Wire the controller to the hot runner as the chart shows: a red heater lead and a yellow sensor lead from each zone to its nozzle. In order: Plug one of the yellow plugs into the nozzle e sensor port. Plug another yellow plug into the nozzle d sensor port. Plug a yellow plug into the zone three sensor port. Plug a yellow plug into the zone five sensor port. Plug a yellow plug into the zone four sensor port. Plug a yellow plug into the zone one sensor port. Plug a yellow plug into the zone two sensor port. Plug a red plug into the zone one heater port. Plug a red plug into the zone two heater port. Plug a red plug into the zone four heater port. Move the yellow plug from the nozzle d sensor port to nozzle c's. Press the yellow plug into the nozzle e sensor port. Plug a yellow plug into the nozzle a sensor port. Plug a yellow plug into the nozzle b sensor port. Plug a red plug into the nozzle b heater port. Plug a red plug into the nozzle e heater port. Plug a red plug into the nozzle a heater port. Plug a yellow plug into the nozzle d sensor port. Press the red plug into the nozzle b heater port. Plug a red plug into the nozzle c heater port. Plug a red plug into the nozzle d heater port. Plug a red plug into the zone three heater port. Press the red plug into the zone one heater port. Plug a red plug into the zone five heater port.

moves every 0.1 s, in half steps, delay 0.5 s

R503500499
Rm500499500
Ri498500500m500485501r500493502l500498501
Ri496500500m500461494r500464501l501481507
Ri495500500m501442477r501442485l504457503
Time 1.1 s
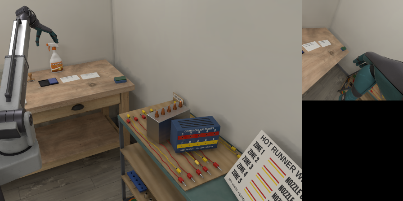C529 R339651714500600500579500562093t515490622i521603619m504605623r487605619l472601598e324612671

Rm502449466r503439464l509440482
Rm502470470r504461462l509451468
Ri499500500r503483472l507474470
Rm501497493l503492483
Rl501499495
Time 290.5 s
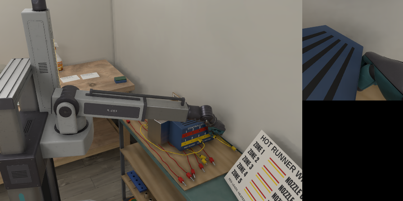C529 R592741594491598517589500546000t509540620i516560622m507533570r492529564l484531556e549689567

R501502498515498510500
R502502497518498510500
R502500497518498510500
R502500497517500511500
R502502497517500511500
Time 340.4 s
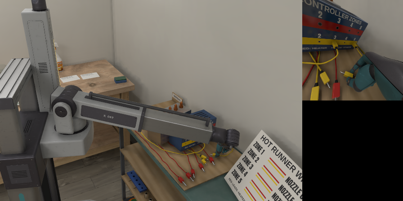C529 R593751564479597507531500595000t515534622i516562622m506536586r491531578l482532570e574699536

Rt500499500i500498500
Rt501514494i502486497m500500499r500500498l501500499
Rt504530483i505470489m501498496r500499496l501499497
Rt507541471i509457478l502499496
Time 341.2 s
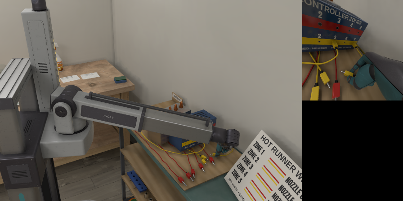C529 R593751564479597507531500595000t515539622i516563622m506536586r491531578l482532570e574699536

Rm500498496r500499496l500499496
R503492499499504502500m501499496r500499496
R503484499499510502500m501499496r500499496
R501478503500516500500m501499496r500499496l500501499
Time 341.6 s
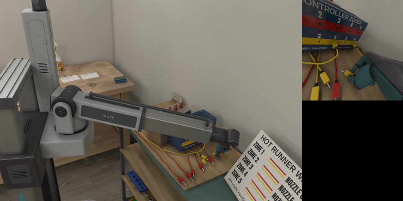C529 R593751564479597507531500595000t515541621i516562622m506535584r491530574l484531565e574699536

R501474506500520500500
R499478509500522500500m500499496r500500496l500501499
R497484515500524500500
R492488523500526500500t507539473m500499496
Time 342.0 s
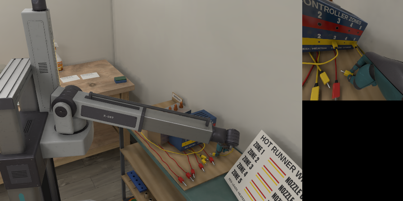C529 R593751564478597507532500595000t515541621i516562622m506535581r492529570l484530559e574698536

R488490528500526500500i509457477m500499496r500501498
R487490530499526497500
R489492531499526497500m500499496r500501498
R487494530500526500500
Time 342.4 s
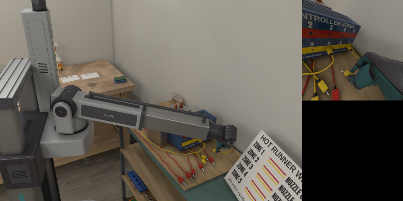C529 R593746565479597510545500589000t515541621i516562622m507534579r492528567l483531558e570694537

R489494524502526501500m500499496r500500498l501500500
R493494522502528501500
R495496518502530501500
R494496515502528501500
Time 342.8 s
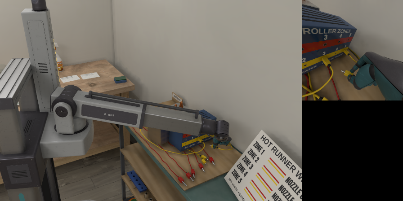C529 R591744570481597513560501580000t515541621i516562622m507534575r492528565l483531557e561692542

R492496516502528501500
R493498514500518500500
R492500512
R497500505
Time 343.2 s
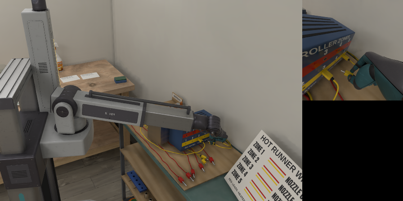C529 R589742577485597518577501564000t515541621i516562622m507533570r492529564l483531556e553690549

R499500502
hold
hold
hold
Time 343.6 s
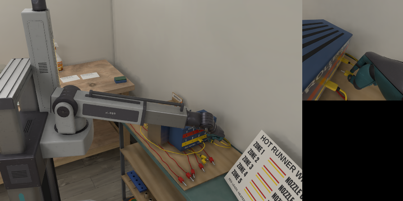C529 R587741581488597521588501548000t515541621i516562622m507532570r492529564l483531556e546690554

R499500502
R498500503
R497500505
R497500505
R497500505498498499500
R497500505
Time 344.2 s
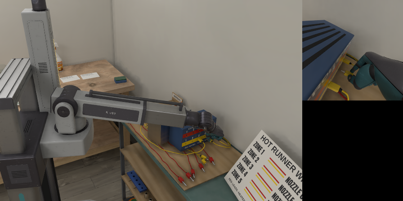C529 R586741582488597521588501548000t515541621i516562622m507532570r492529564l483531556e545690555

R498500503
R498500503
R498500503
R499500504
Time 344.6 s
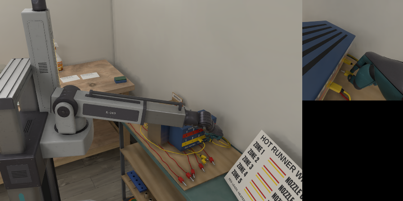C529 R586741583488597521588501548000t515541621i516562622m507532570r492529564l483531556e544690556

R501500503
R499500502
R498500503
R498500503
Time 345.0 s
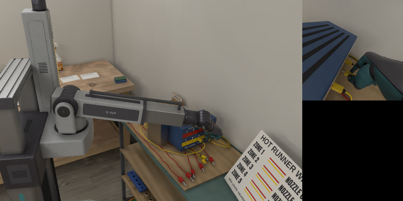C529 R585741584488597520587500549000t515541621i516562622m507532570r492529564l483531556e544690557

hold
hold
R499500502
R498500503
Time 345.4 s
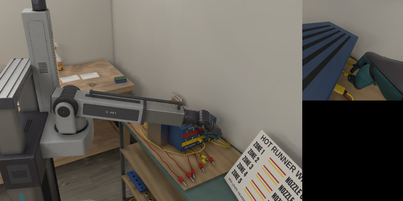C529 R584741585488597520587500549000t515541621i516562622m507532570r492529564l483531556e543690557

R496500507
R496500507t509539474l500500501
R496502507
R494502506
R493500507
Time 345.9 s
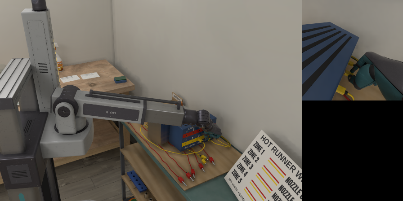C529 R584741585488597520587500549000t515541621i516562622m507532570r492529564l483531556e543690558

R490500508
R490502508
R490502508
R490502510t509536475i510455476
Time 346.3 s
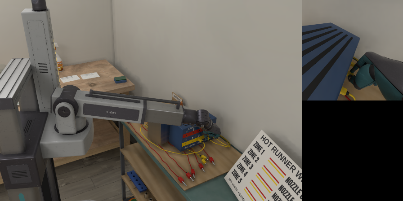C529 R584741586488597520587500549000t515541621i516562622m507532570r492529564l483531556e542690559

R490502510
R490500508
hold
hold
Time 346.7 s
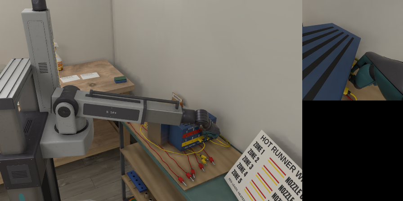C529 R583741587489597520587500549000t515543621i515564622m507532570r492529564l483531557e541689559

R499500502
R501500498
R503500495
R504500493
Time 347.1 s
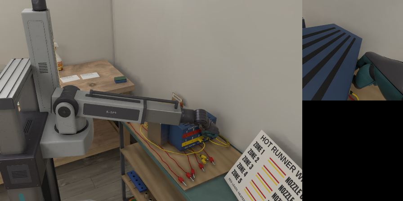C529 R581741587489597520587500549000t514544620i515564622m507533570r492529564l483531557e540689560

R504500493
hold
hold
hold
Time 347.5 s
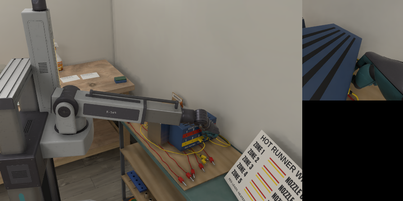C529 R582741587488597520587500549000t515543621i515564622m507533570r492529564l483531557e540690559

hold
R504500498t503520490i504475492r500500499
R503500499t499500500i499500500r500500501
Rt500499500i500501500r499500500
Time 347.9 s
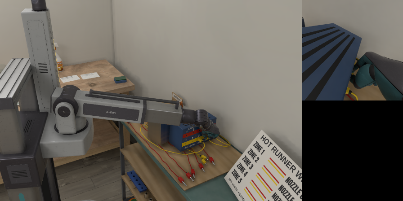C529 R582741587488597520587501549000t517543621i516564622m507533570r492529564l483531557e541690559

Ri500501500r500500499
Rt501500499i500501500r500500499
Rt500500499
Rt500496499i500505500m500500501r500500501
Rt499490500i500507500m500500503r500500503l500500502
Rt499489501m500502511r499502509l500500509
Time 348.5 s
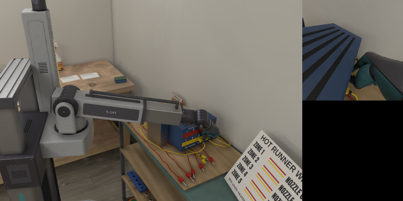C529 R582741587488597520587501549000t516540622i515565623m507533570r492529565l483531557e541690559

R501498498t499492501i500501500m500501507l500500506
R503486495m499503511r499501506l499501509
R506474492i499497500r500501503
R508472488500506500500i499497500m500502507r500501503l500501506
R508474484500512500500i500497500r500501503
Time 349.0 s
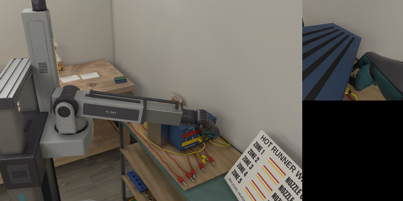C529 R582741587488597520587500549000t517536621i515570623m507532571r492528566l483531557e541690559

R508482481497522501500i500497500m500501502
R507488478496534499500
R506492477496538499500l500501501
R504494476496536499500
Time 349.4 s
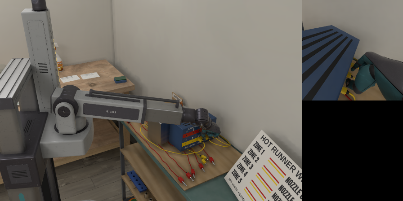C529 R583739586488597520587500549009t516529622i516571623m506534581r491530574l482531566e541687558

R504496476496538499500
R501496477496538499500
R501496477496536499500
R500496478496536499500
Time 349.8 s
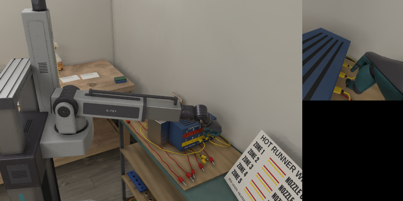C529 R584734582492598520594501533009t516528622i515567623m506536586r491531578l482532570e539683558

R499498477494538498500
R497498479494538498500
R497500483494538501500
R496500485494538501500
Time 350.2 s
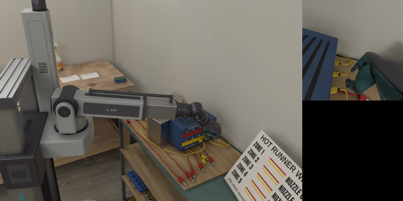C529 R585733577497598519600502505008t516528622i515567623m506536586r491531578l482532570e534682561

R496502485497538501500
R496502485499538502500
R495502487499538502500
R495502487497538501500
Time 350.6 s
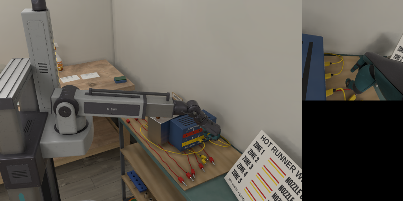C529 R585732572503599516597500477008t516528622i515567623m506536586r491531578l482532570e531681564

R493504486496538502500
R493504486498538503500
R495502487499536502500
R495502487499536502500
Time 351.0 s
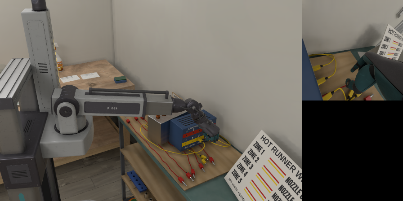C529 R584732569507599513588500453008t516528622i515567623m506536586r491531578l482532570e530681569

R492504487499538502500
R492504487499538502500
R493504488499536502500
R495504489499538502500
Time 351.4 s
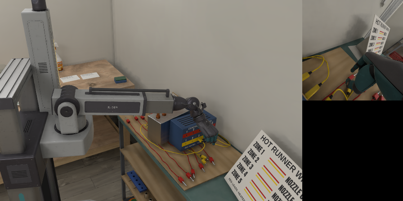C529 R582733565509599510569500427008t516528622i515567623m506536586r491531578l482532570e531681574

R495506489501538503500
R495506489499538504500
R496504492498538503500
R496504495499536502500
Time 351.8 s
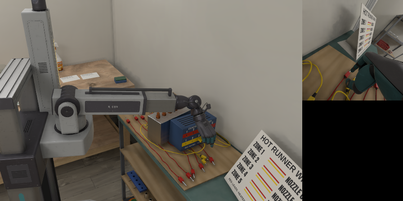C529 R580733562511599506546500411008t516528622i515567623m506536586r491531578l482532570e534681578

R496506495499536502500
R496508495499538502500
R495508497502538501500
R494510498502536501500
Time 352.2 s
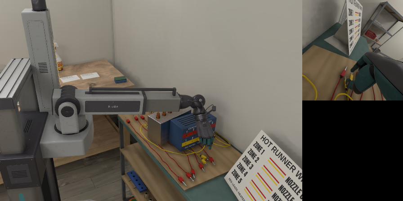C529 R579734560512599503518501402008t516528622i515567623m506536586r491531578l482532570e540682580

R496514499499536502500
R496516499499538502500
R494516501500538500500
R494516501502536501500
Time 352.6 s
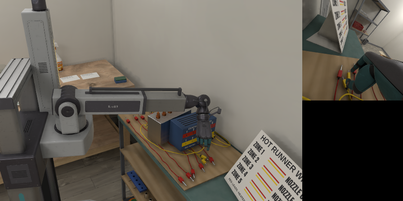C529 R578735559511599499489500401008t516528622i515567623m506536586r491531578l482532570e547684583

R494518501502538501500
R495518504500536500500
R496516502500528500500
R497512501502518501500
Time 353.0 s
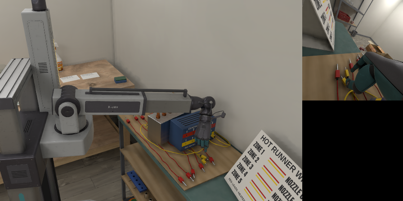C529 R576738559510599495461500408008t516528622i515567623m506536586r491531578l482532570e554686583

R500506500501510503500
hold
hold
hold
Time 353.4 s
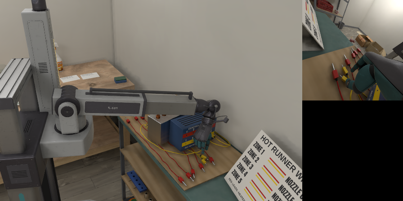C529 R575742560509599493437500422008t516528622i515567623m506536586r491531578l482532570e560689582

R501504498
R503508499
R502512501
R502516501501500498500
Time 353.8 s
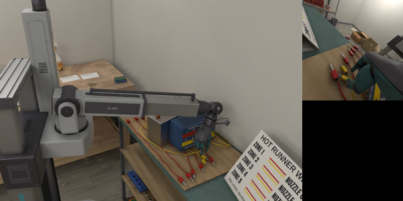C529 R574744560508599492430500429008t516528622i515567623m506536586r491531578l482532570e563691582

R503518499
R503518499
R501520498
R500518500
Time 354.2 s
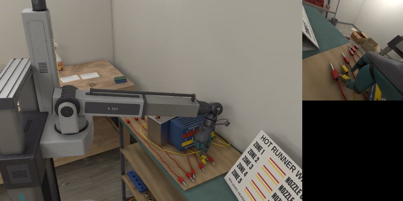C529 R574745560507599492430500428008t516528622i515567623m506536586r491531578l482532570e563692582

R500514500
R501508498
hold
R501504498
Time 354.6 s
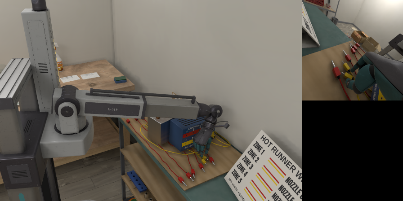C529 R575749560508599493430500428008t516528622i515567623m506536586r491531578l482532570e563695582

hold
hold
Rt499501500i500498500
Rt500504500i501495499
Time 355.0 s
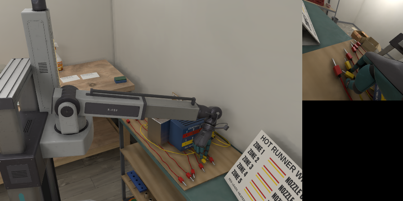C529 R575751560508599492430500428008t516528622i515567623m506536586r491531578l482532570e563697582

Ri500499500
Rt500504500i500501500
Rt500504500i500503500
hold
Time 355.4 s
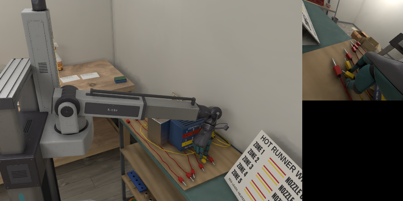C529 R574751560508599492430500428008t516528622i515566623m506536586r491531578l482532570e563697582

Rt500504500
hold
Rt500503500
Rt500503500
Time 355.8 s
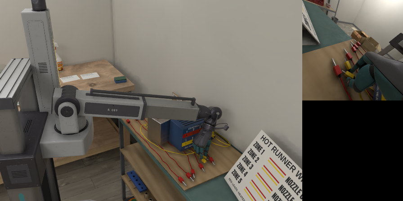C529 R574751560508599492430500428003t515532622i515565623m506536586r491531578l482532570e563697582

Rt500503500
Rt500503500
Rt499503500
Rt499504500
